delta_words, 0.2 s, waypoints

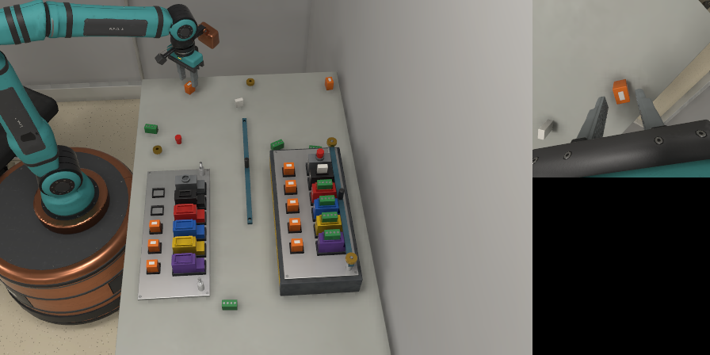R -248 1283 1336, 0 100 0, -79 0 61, 42. Camera 1338, 0 81 59, 100 0 0

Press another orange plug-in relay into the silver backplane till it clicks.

R down 22 cw 1
